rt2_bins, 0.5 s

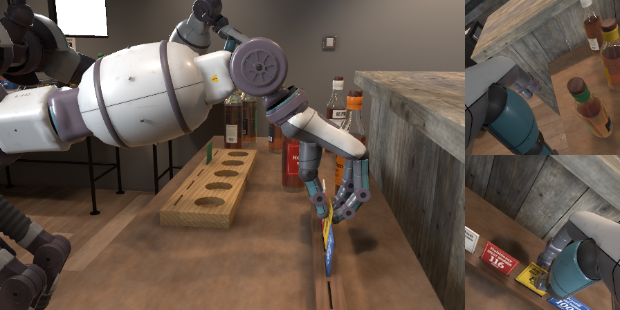R 914 -609 83, 0 1 -100, 100 -8 0, 0, tips 21 50 153, 30 67 154, 5 67 154. L 781 287 238, 0 0 -100, -100 0 0, 119, tips 21 14 152, 30 -130 154, 6 -130 154. Camera 765 -1247 335, -1 97 -25, 100 1 0

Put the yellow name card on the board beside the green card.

0 125 128 150 128 128 128 254 128 128 128 128 128 128 128 128 128 128 128 128 128 128 128 0 128 128 128 128 128 128 128 128 128
